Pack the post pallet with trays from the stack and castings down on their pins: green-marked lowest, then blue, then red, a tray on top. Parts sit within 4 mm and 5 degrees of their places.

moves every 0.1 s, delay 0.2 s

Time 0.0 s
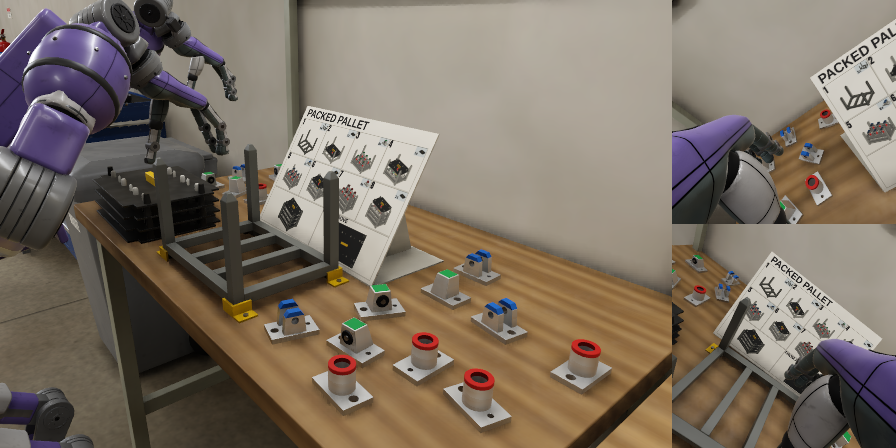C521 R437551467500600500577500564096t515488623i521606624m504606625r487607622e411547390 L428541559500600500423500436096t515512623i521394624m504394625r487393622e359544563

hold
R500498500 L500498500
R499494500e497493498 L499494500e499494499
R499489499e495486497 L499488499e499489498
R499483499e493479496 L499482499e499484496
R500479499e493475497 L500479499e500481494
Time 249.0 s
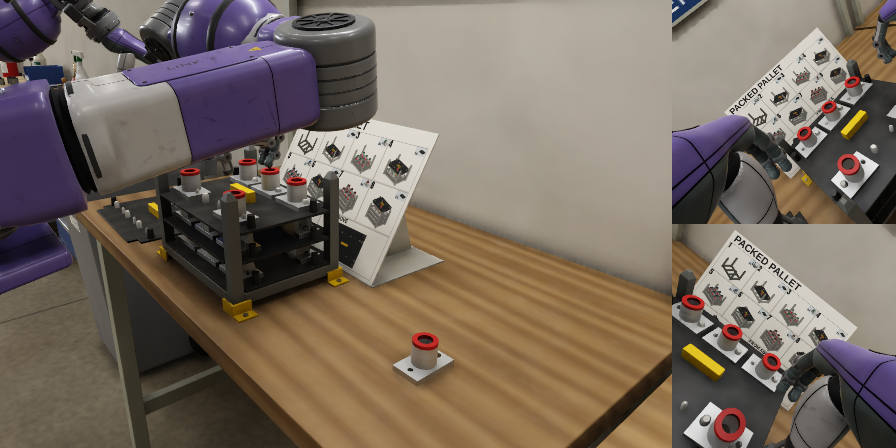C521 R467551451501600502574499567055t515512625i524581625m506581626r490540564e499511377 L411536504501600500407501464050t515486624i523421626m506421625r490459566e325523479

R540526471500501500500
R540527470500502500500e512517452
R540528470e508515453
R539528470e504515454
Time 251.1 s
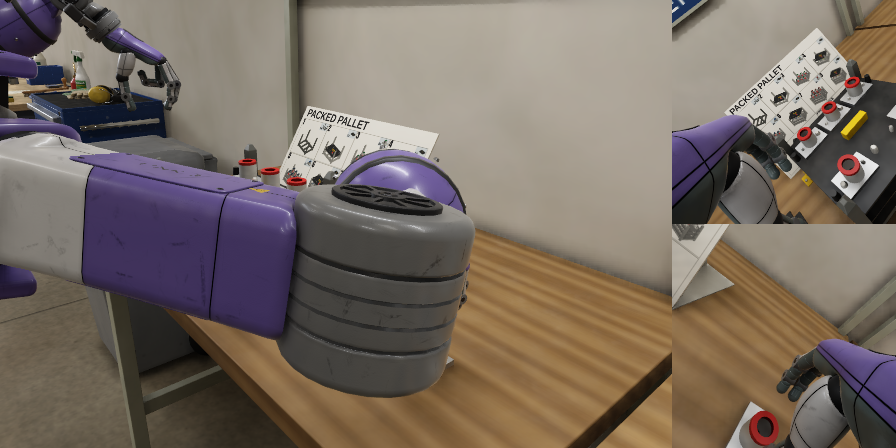C521 R531592403501600500578499563055t515512625i524581625m506582626r490540566e504532313 L411536504500600500407500464050t515486624i523421626m506421625r490459566e325523479

R500524500
R499517500
R500511500
hold
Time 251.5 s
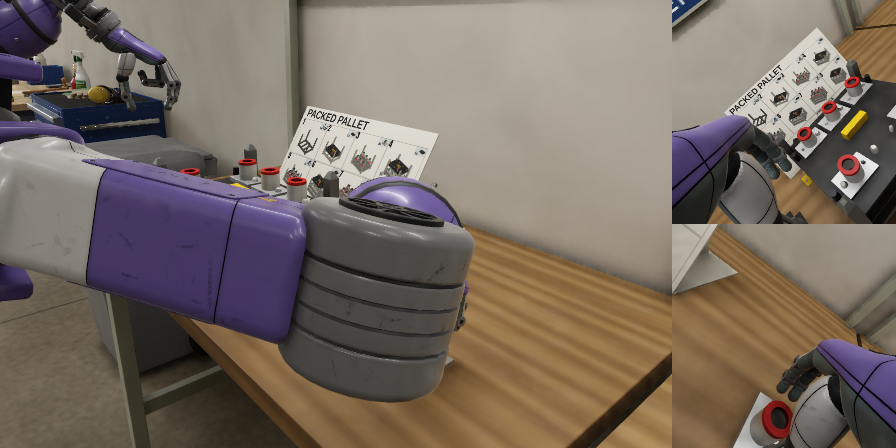C521 R531601404500600500578500562055t515512625i524581625m506582626r490540566e505535315 L412536504500600500407500464050t515486624i523421626m506421625r490459566e325523479

R500502500
hold
hold
Rt500506500i500494500m500494500
Rt500511500i500489500m500488500
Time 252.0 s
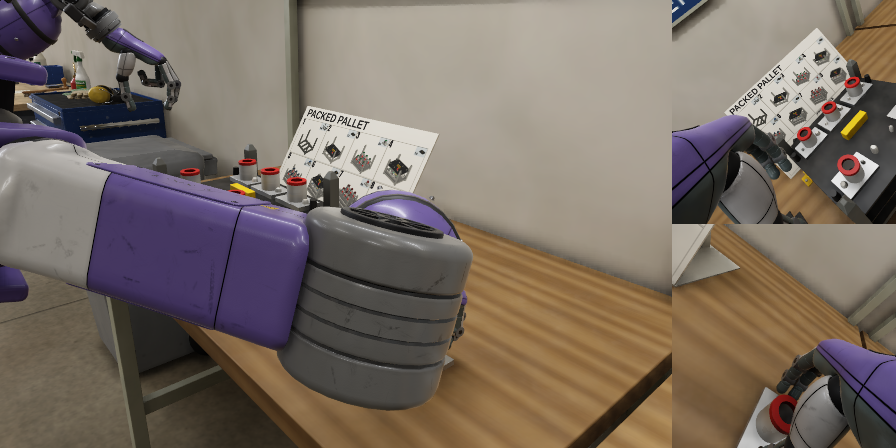C521 R531604404500600500578500562055t515512625i524581625m506582626r490540566e505536315 L411536504500600500407500464050t515486624i523421626m506421625r490459566e325523479

Rt500512500i500488500m500487500
Rt500511500i499490500m500494500
Rt500504500i499495500m500495500
Rt500502499i499499500m500498499
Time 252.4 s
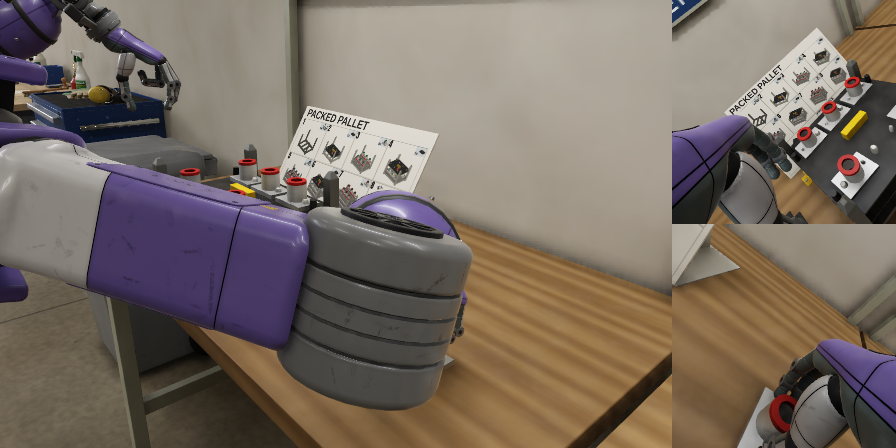C521 R531604404500600500578500562033t515522625i524570625m506570626r490540566e505536315 L411536504500600500407500464050t515486624i523421626m506421625r490459566e325523479

Rt502517495i499493498m500491497r500500498
Rt503530490i498486496m499486494r500500497
Rt503531488i498485495m499485493
Rt503531489i498483495m499483494r500500497
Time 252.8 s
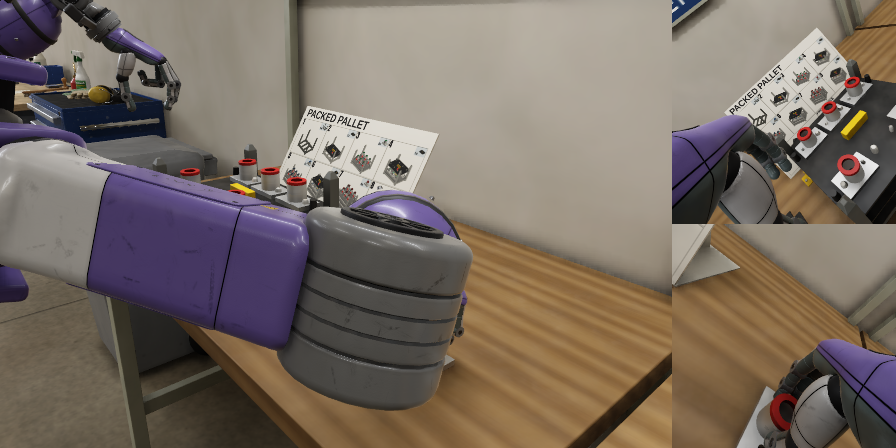C521 R531604404500600500578500562028t515525624i523568625m507568625r490540565e505536315 L412536504500600500407500464050t515486624i523421626m506421625r490459566e325523479

R499493500t502526491i499485496m500486495r500500497
R499482501t501519495i499488497m500489497
R494468505500495500500t500517495i499490498m500491497r500500497
R487458511500488500500t500515496i499492498m500492497
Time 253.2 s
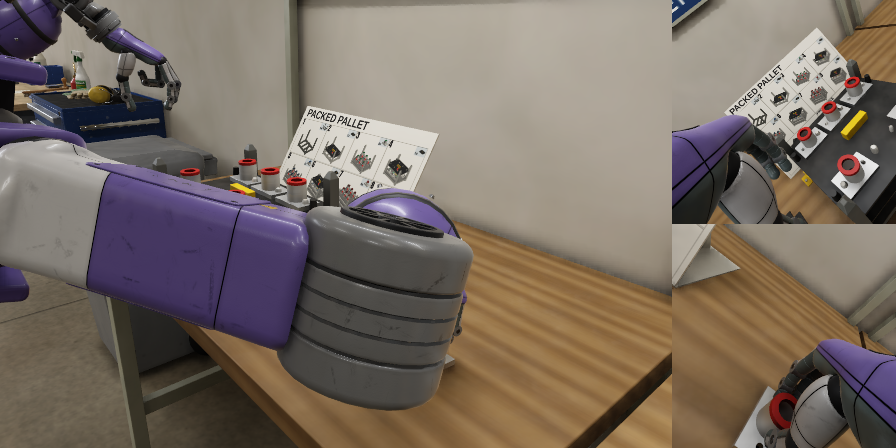C521 R531603404500600500578500562026t515526624i524568625m506567625r490540561e505536315 L412536504500600500407500464050t515486624i523421626m506421625r490459566e325523479

R478454519500483500500t500514496r500501497e503481504
R470459525500482500500m500493498e505482511
R465466529500481501500t500514497r500501498
R462470532500481501500t501515496m500492497r500501498
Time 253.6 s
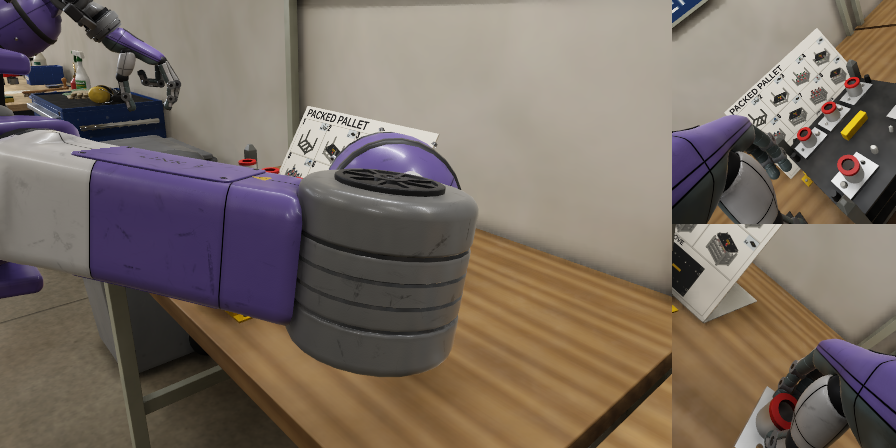C521 R524586409500600500566500575027t515525624i524568625m506567625r490541558e505530315 L411536504500600500407500464050t515486624i523421626m506421625r490459566e325523479

R460472533500481500500t501517496i499491498
R460474533500481500500r500501499
R459476534500481501500r500501500e505488534
R460477534500481501500e504487535
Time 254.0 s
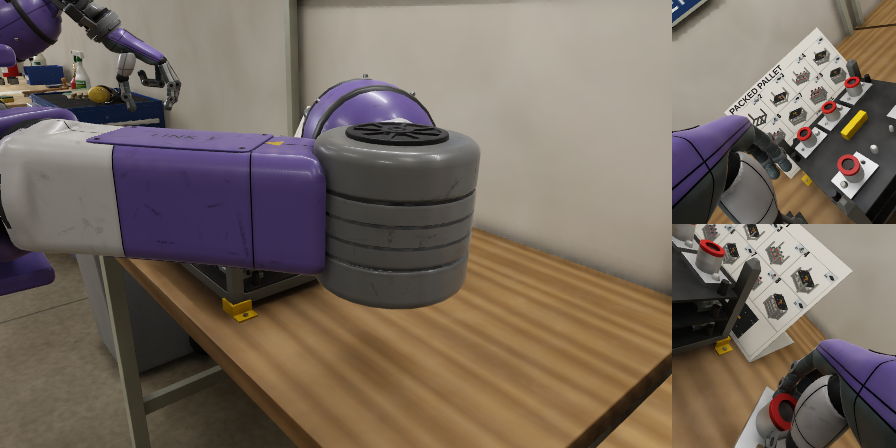C521 R508574422500600500544500590027t515525624i524567625m507566625r490542556e508526324 L412536504500600500407500464050t515486624i523421626m506421625r490459566e325523479

R459477534500481500500t501516496i498492498e502487538
R458479534500481500500e500488540
R458477534501481500500t501514497i499493498m499493498
R458478534500481501500
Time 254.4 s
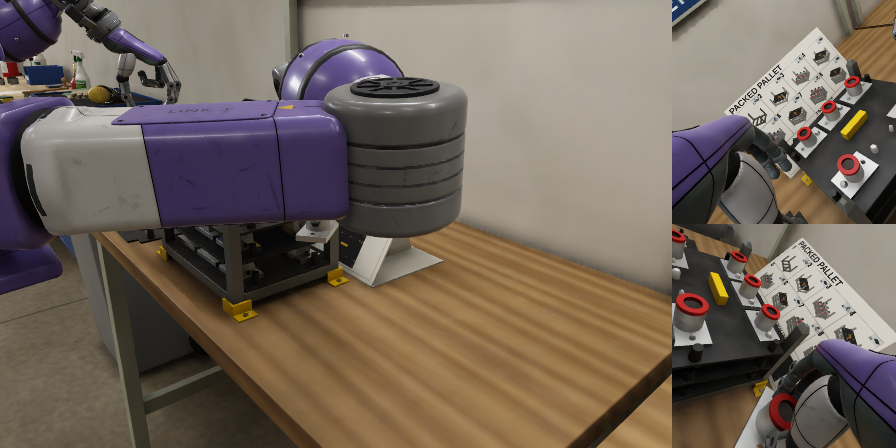C521 R492564436500600499518501598027t515525624i524567625m507566625r490543556e509521338 L412536504500600500407500464050t515486624i523421626m506421625r490459566e325523479

R459477535500481500500
R459479535501481500500
R458481534501481500500e486492545
R457481535501481501500e483491545
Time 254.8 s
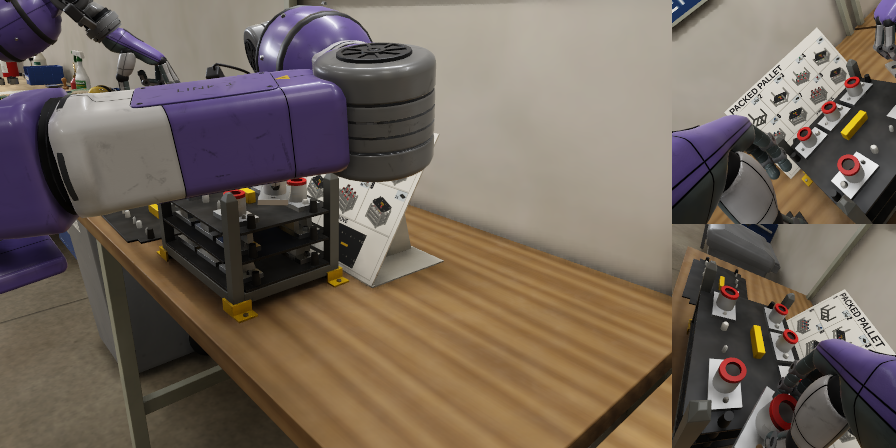C521 R474555450500600499490501600027t515525624i524567625m506566626r490543556e507516356 L412536504500600500407500464050t515486624i523421626m506421625r490459566e325523479

R457484535500481500500e479493546
R457490536500481500500e476498545
R461502533501482500500t501513497m500494498e476506541
R468521526501483501500e480517533
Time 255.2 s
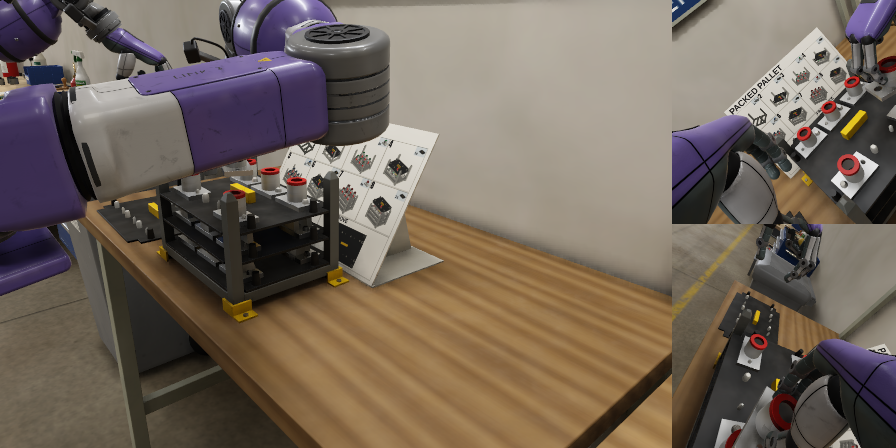C521 R457548465500600499463501593027t515525624i524567625m506566626r490543556e500513375 L411536504500600500407500464050t515486624i523421626m506421625r490459566e325523479

R479531517501485501500e486523523
R490532508500488500500e493522511
R497523502500492500500e498516504
R500511500
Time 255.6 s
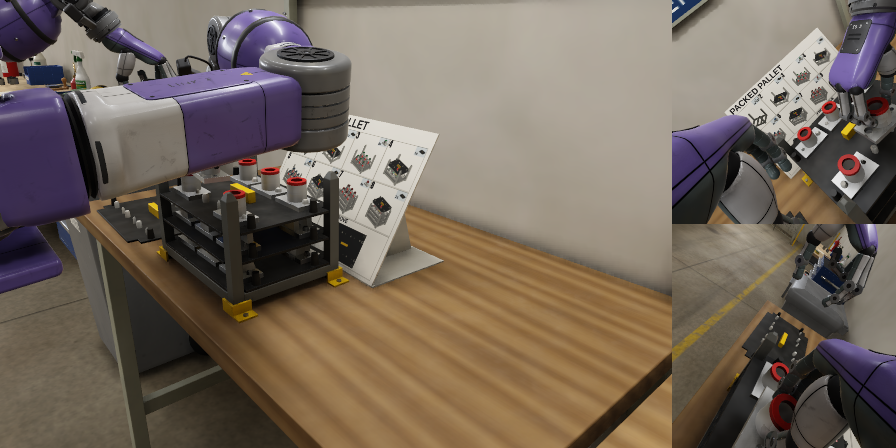C521 R445557475499600500442500582027t515525624i524567625m506566626r490543556e492519390 L411536504500600500407500464050t515486624i523421626m506421625r490459566e325523479

R500502500
hold
hold
R501504500502497499500
R501509500503494499500
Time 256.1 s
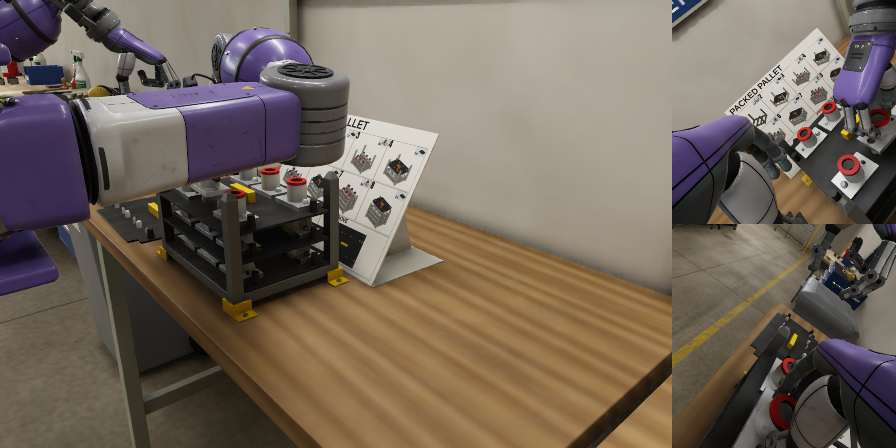C521 R444561475500600499438500579027t515525624i524567625m506566626r490543556e491523391 L411536504500600500407500464050t515486624i523421626m506421625r490459566e325523479

R501512500
R501513500
R501512500
R500510500
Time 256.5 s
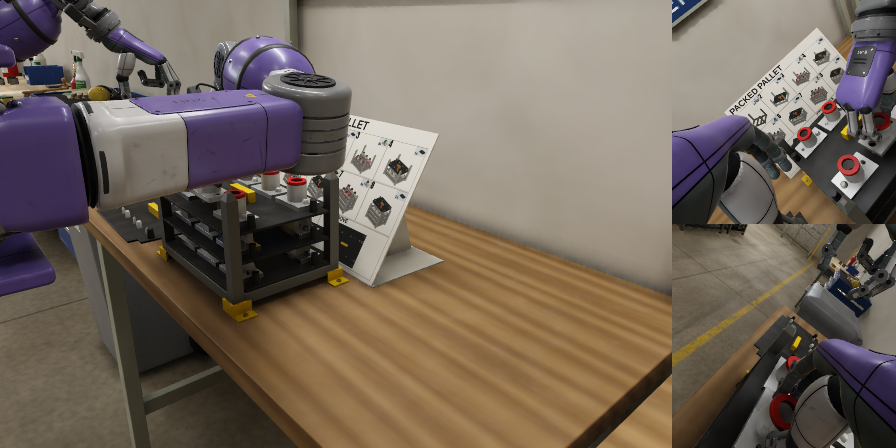C521 R445565475500600502434499575027t515525624i524567625m506566626r490543556e492526390 L412536504500600500407500464050t515486624i523421626m506421625r490459566e325523479

R500506500
hold
hold
Rt501510498i499495499m500495498 L495512511500498500500t500497500i500503500m500503500
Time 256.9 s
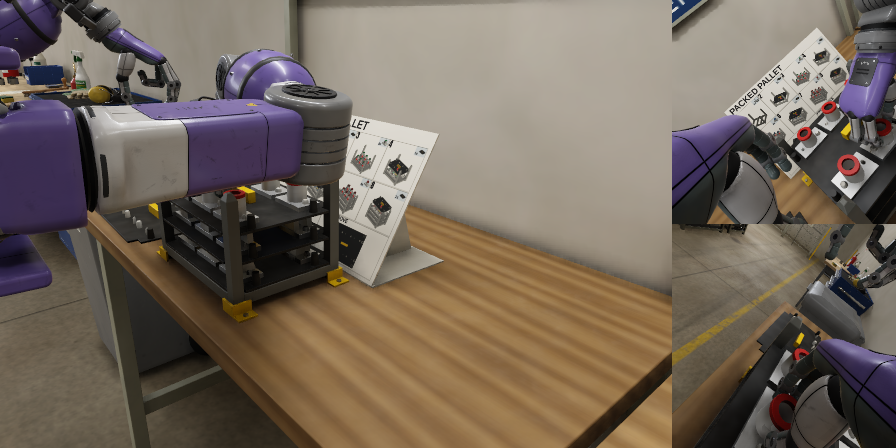C521 R445569475500600502434499575027t515525624i524567625m506566626r490543556e492528390 L412536504500600500407500464050t515486624i523421626m506421625r490459566e325523479

R500499500t500503499i500498499m500498499 L491525522500496500500t500495500i500505500m500505500
Rt500499500i500501500m500501500 L487535530500495501500t500495500i500506500
R500496500t500499500i500501500m500501500 L486537533500495501500t500495500i500505500m501505500
R501488499t500499500i500502500m500502500 L485539535500495500500t501500500i500502500m501500500
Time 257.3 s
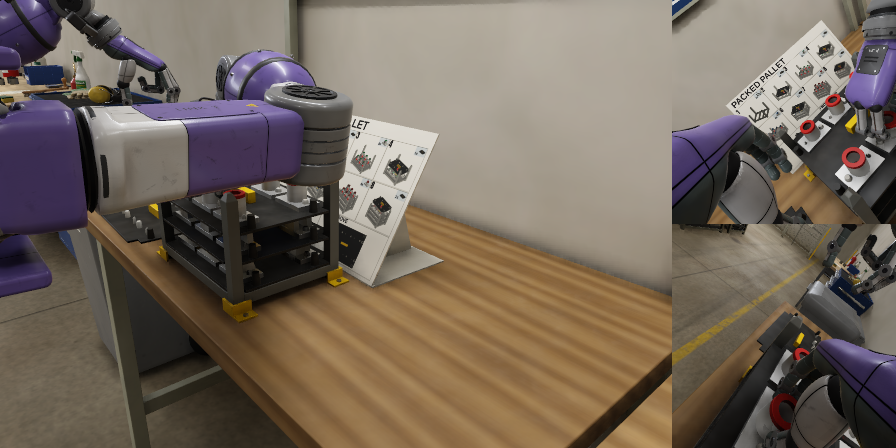C521 R445569475500600502434499575028t515524624i524568625m506567626r490543556e492528390 L410541509500600500408500461045t515484624i523423626m506423625r490459566e324524478

R502478497500501500500t500498500i500502500m500503500 L485540535500494500500t501490499i500506499m500505499r500500499e494507494
R506467490500507500500t500495500i500506500m500507500r500499501e508477489 L485540534501494500500t500499500i500501500m500502500r500501500e497507497
R512461482500513500500t500491500i499511500m500512500r500499505 L485540534501494500500t500493499i500504499m500504499
R520463472500518500500i499508500m500509500r500497506 L486538534501495499500t499502500i500498500m500499500r500500501
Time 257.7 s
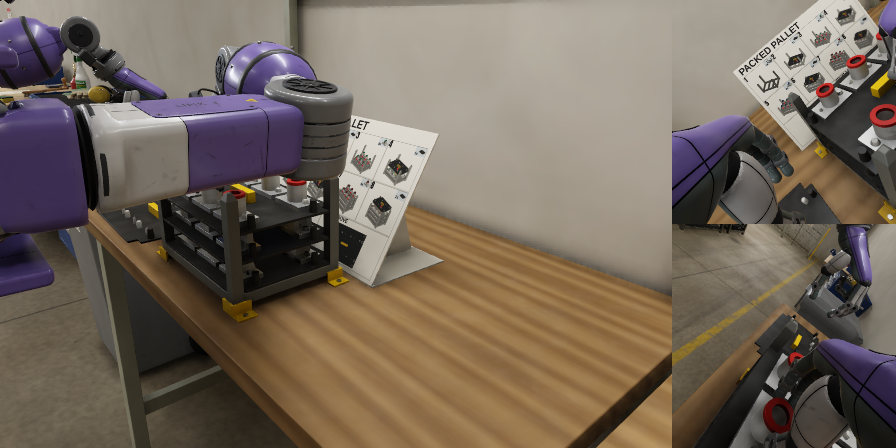C521 R445564475500600502435499576033t514522624i524570625m506569626r490543556e492526390 L404557522500600499411499455037t515479624i523428626m507427625r490459566e321527476

R525475465499519500500t501496500r500498506 L485541534500495500500
R528480461499519500500r500499505 L486539535501494500500m500499501
R528486459499519500500r500500504e519484453 L486538534501494500500
R529489458499519501500 L486537533501495500500
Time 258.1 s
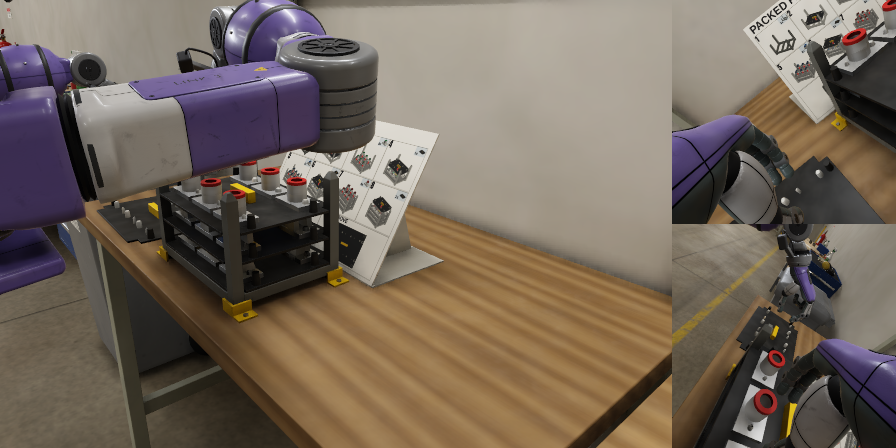C521 R453550464501600502454499589051t514514624i524579625m506580626r490540562e499515378 L398574537500600499415499448032t515476624i523430625m506429625r490460566e322527476

R530491458499519500500 L487534530501495500500
R530493458499519500500 L490528525501496500500
R530494458499519500500 L494520519501497500500
R530495457499519501500e504497451 L497511511
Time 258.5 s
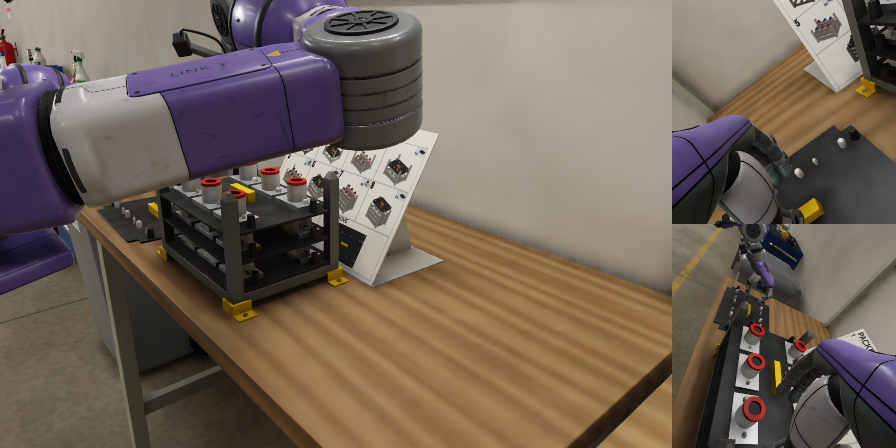C521 R465545447501600502480499598050t515514624i523579625m506580626r490540566e506511358 L391589550500600499419499442034t515477624i523429625m506429625r490460566e327527480

R530495458499518500500e500495453
R530495457499519500500 L500500500
R530496456499519500500
R530495457499519500500
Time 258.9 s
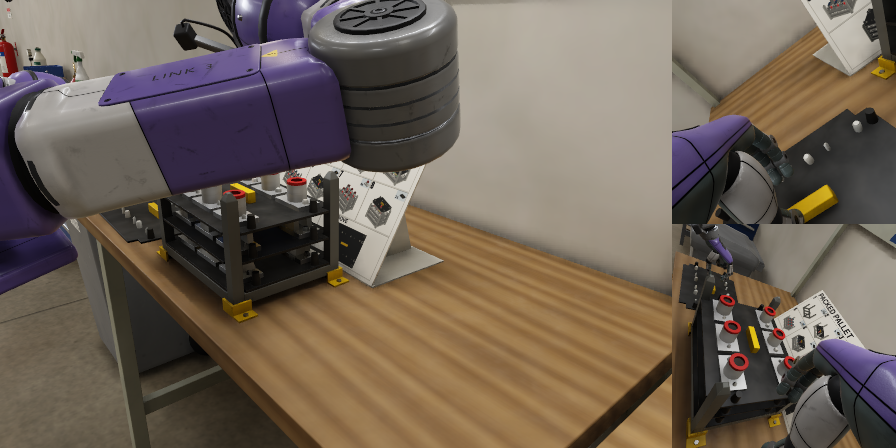C521 R477543429501600501507499600050t515514624i523579625m506580626r490540566e508509338 L390595556500600500420500439034t515477624i523429625m506429625r490460566e331526483

R531496457499519500500
R530496458499519501500
R529496458499518501500
R530495457499516500500
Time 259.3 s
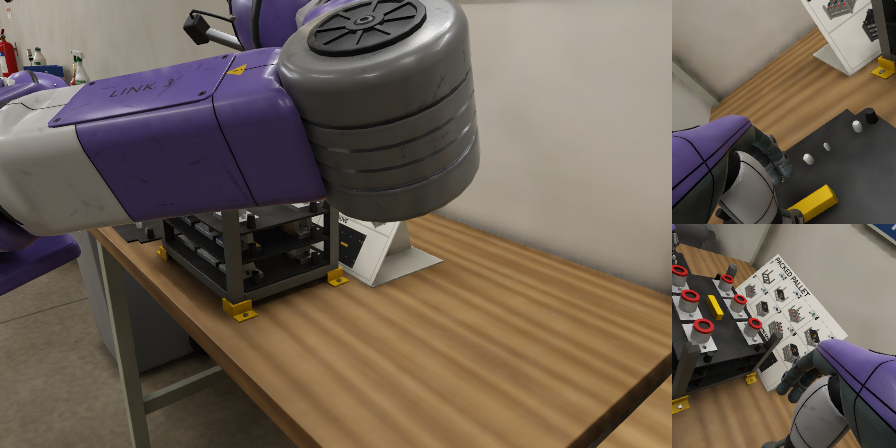C521 R490541411501600500534499594050t515514624i523579625m506580626r490540566e505511318 L390595555500600500420500439034t515477624i523429625m506429625r490460566e331526483

R531496456499512500500
R532496455500507500500
R532496455
R532495455
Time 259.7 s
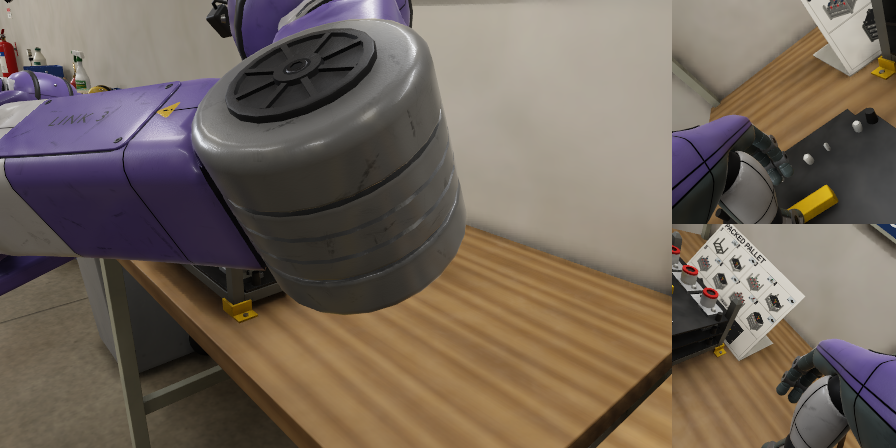C521 R502539393500600500555500584050t515514624i523579625m506580626r490540566e499515301 L390595555500600500420500439034t515477624i523429625m506429625r490460566e331526483

R532495455
R530496457
R528496460
R523497467
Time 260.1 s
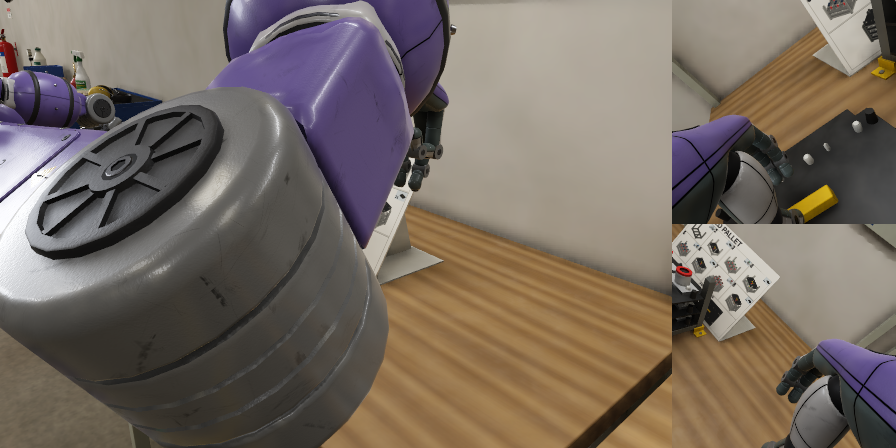C521 R516537374500600500556500583050t515514624i523579625m506580626r490540566e488520287 L390595555500600500420500439034t515477624i523429625m506429625r490460566e331526483

R518498475
R510499487
hold
R500500500
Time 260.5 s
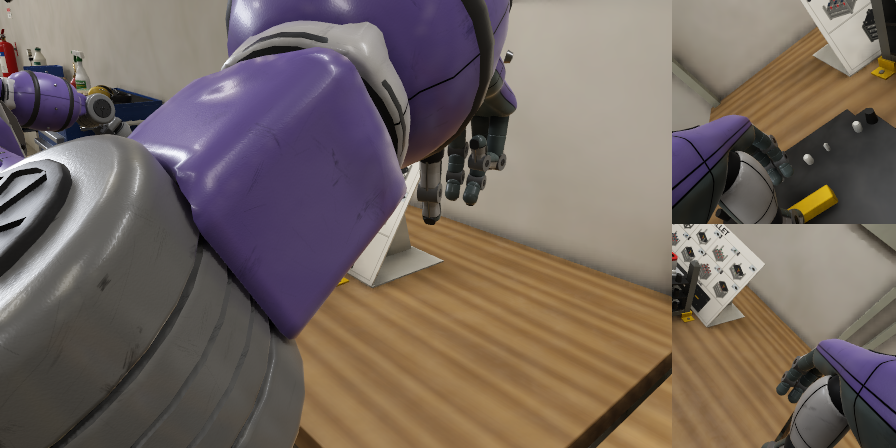C521 R525536360500600500556500583050t515514624i523579625m506580626r490540566e482522281 L390595555500600500420500439034t515477624i523429625m506429625r490460566e331526483

hold
L500502500
L500512500499500500500
L501523500
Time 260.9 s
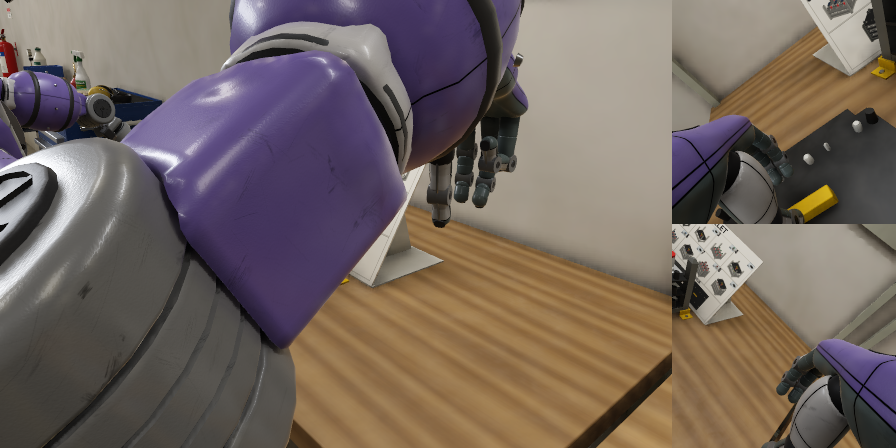C521 R526536359500600500556500583050t515514624i523579625m506580626r490540566e482522281 L390595555500600500420500439034t515477624i523429625m506429625r490460566e331526483

L501527500
L501524500
L499517500
L500511500
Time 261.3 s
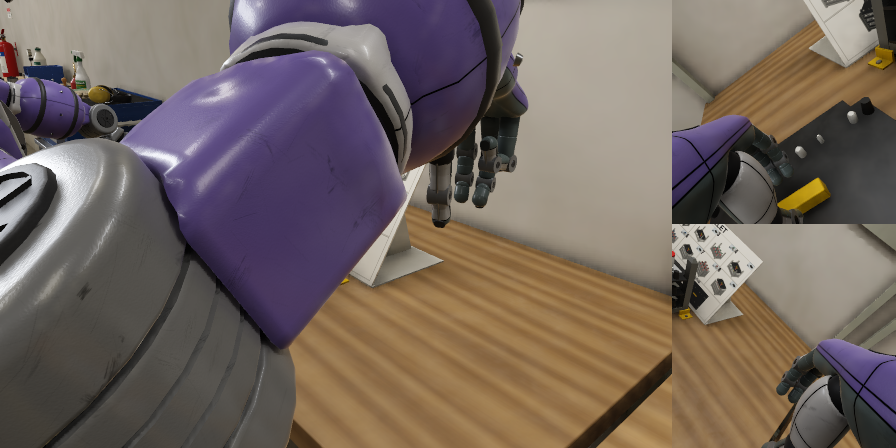C521 R526536359500600500556500583050t515514624i523579625m506580626r490540566e482522281 L390602555500600499420499439034t515477624i523429625m506429625r490460566e334527484

L500505500
hold
hold
Lt500498500i500502500m500503500
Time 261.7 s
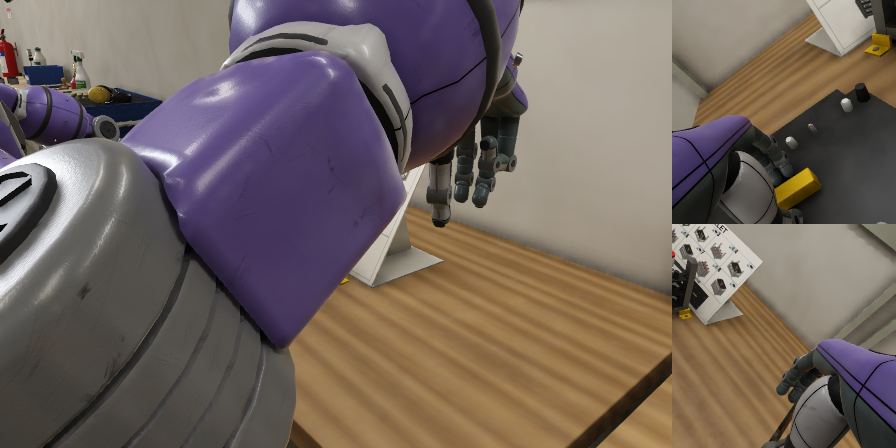C521 R526536359500600500556500583050t515514624i523579625m506580626r490540566e482522281 L390607555500600499420499439034t515477624i523429625m506429625r490460566e335528485

Lt500492500i500508500m500509500
Lt500489500i500511500m500512500
Lt500489500i500512500m500512500
Lt500492500i500505500m500506500
Lt500503500i500505500m500501499
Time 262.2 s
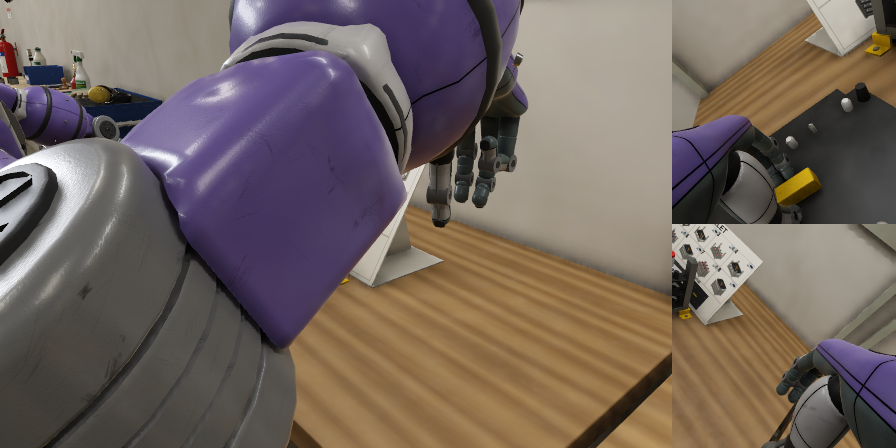C521 R526536359500600500556500583050t515514624i523579625m506580626r490540566e482522281 L390607555500600499420499439020t515471624i523435625m506436626r490460566e335528485

Lt501494498i500503499m499504498r500500499
Lt502486495i499506497m499508496r500500497
Lt502479493i498508497m499510496
Li498508497r500500497
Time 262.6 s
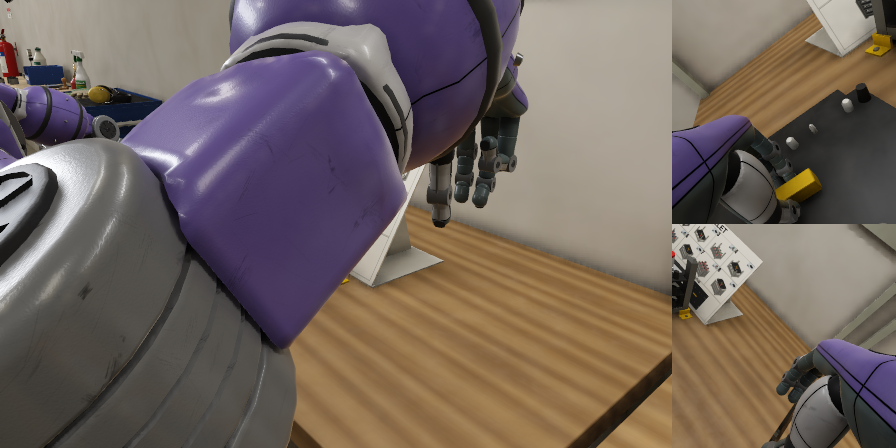C521 R526536359500600500556500583050t515514624i523579625m506580626r490540566e482522281 L390607555500600499420499439014t515469624i524441626m506440626r490460566e335528485

L500500500m500510496r500500497
Li499509497r500500497
Lr500500497
L500498500r500500497
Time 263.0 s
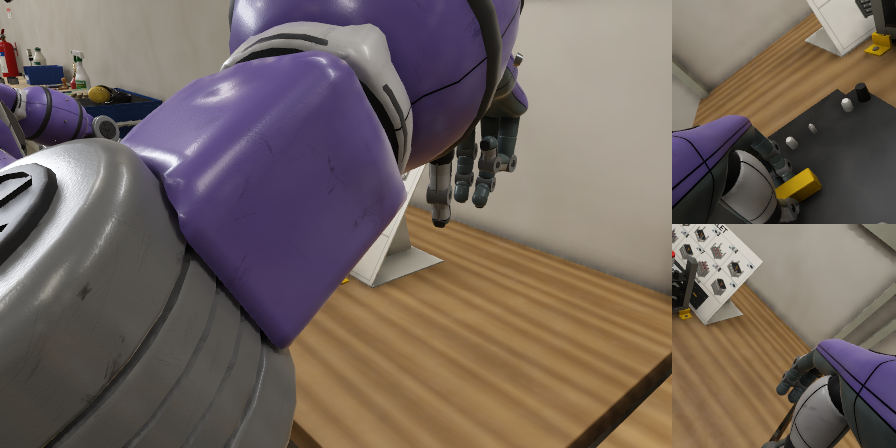C521 R526536359500600500556500583050t515514624i523579625m506580626r490540566e482522281 L390607555500600499420499439011t515467624i523441625m506441625r490459562e335528485

L500487500
L500474500r500499497
L501460500
L502452499
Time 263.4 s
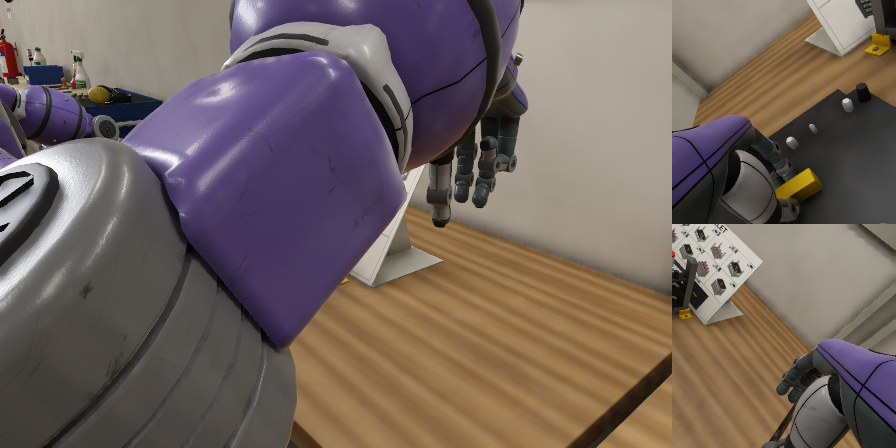C521 R526536359500600500556500583050t515514624i523579625m506580626r490540566e482522281 L390606555499600499420499439011t515467624i524441625m507441626r490459559e335528485

L503449498r500499499
L503450497
L504449496
L505451494
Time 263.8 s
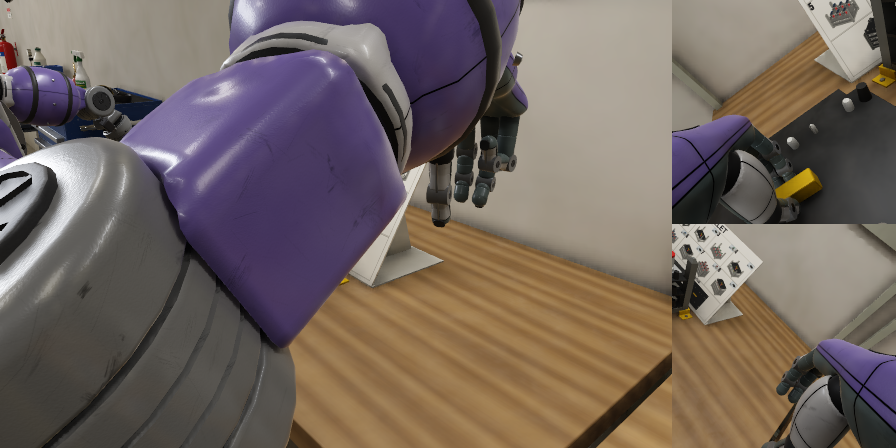C521 R526536359500600500556500583050t515514624i523579625m506580626r490540566e482522281 L390588555500600500420499439011t515467624i524441625m507441626r490458557e330526482

L509453491
L512453488500499500500
L517456483
L520461478
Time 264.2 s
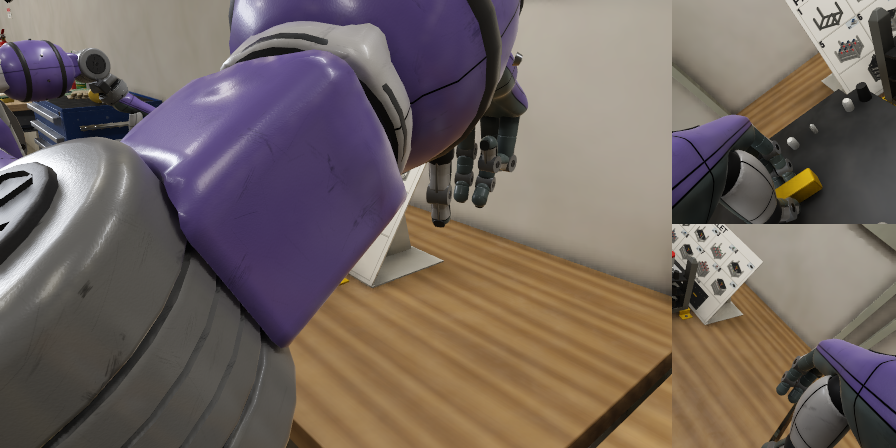C521 R526536359500600500556500583050t515514624i523579625m506580626r490540566e482522281 L392568553500600500421499439011t515467624i524441625m507441626r490458556e328524481

L525469473
L529476469
L533483466
L533489465
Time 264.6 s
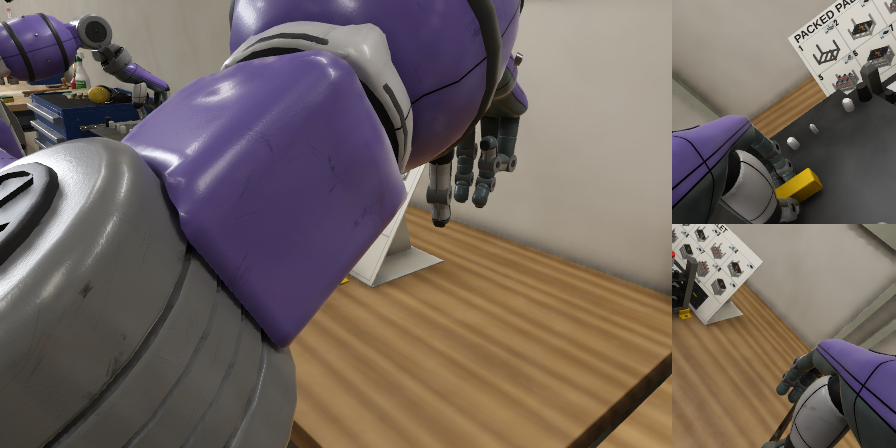C521 R526536359500600500556500583050t515514624i523579625m506580626r490540566e482522281 L400553544500600500421500438011t515467624i524441625m507441626r490458556e329523481

L534494465
L534496465e510493506
Re501501500 L534498464500500499500e511490506
L533499464
